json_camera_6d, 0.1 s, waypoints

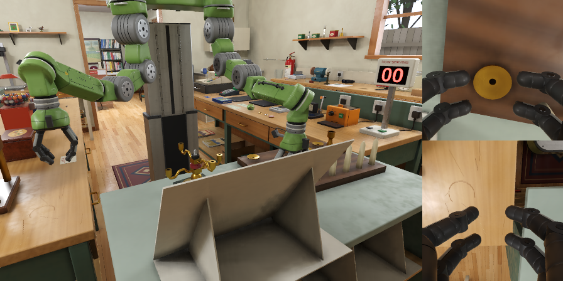R -454 48 772, 2 94 33, 89 -17 42, 29, tips 18 -23 147, 18 22 147, -18 22 147, -18 -22 147. L 271 111 869, 2 94 33, 81 -21 55, 46, tips 19 31 130, 18 -31 130, -18 -31 131, -18 31 130. Base. Camera 1321, -2 -94 -33
{"right": {"position": [-0.454, 0.048, 0.772], "rotation": [-0.452, -0.289, 0.844, 0.892, -0.169, 0.420], "gripper": 0.029, "thumb": [0.018, -0.023, 0.147], "index": [0.018, 0.022, 0.147], "middle": [-0.018, 0.022, 0.147], "ring": [-0.018, -0.022, 0.147]}, "left": {"position": [0.271, 0.111, 0.869], "rotation": [-0.588, -0.257, 0.767, 0.808, -0.212, 0.550], "gripper": 0.046, "thumb": [0.019, 0.031, 0.130], "index": [0.018, -0.031, 0.130], "middle": [-0.018, -0.031, 0.131], "ring": [-0.018, 0.031, 0.130]}, "base": [0.000, 0.000, 0.000]}

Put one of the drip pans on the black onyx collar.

{"right": {"position": [-0.455, 0.047, 0.772], "rotation": [-0.452, -0.288, 0.844, 0.892, -0.168, 0.420], "gripper": 0.030, "thumb": [0.018, -0.023, 0.146], "index": [0.018, 0.023, 0.147], "middle": [-0.018, 0.023, 0.147], "ring": [-0.018, -0.023, 0.147]}, "left": {"position": [0.272, 0.122, 0.872], "rotation": [-0.588, -0.257, 0.767, 0.808, -0.212, 0.549], "gripper": 0.046, "thumb": [0.019, 0.031, 0.130], "index": [0.018, -0.031, 0.130], "middle": [-0.018, -0.030, 0.130], "ring": [-0.018, 0.031, 0.130]}, "base": [0.000, 0.000, 0.000]}
